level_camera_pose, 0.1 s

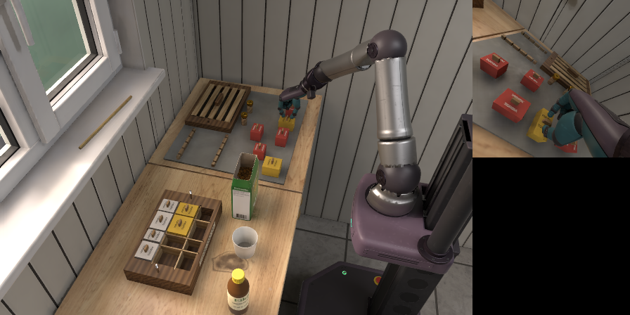R 196 975 1263, 0 100 0, -96 0 29, 8, tips 15 30 125, 15 63 126, 6 44 74, -10 40 67, -22 39 60. Base. Camera 1052, 0 69 72, 100 1 0
R549744566500600500404500529008t500500500i500500500m500500500r500500500l500500500 B500500500

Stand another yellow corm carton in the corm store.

R549746566500600500404500529008i500501499m500500499
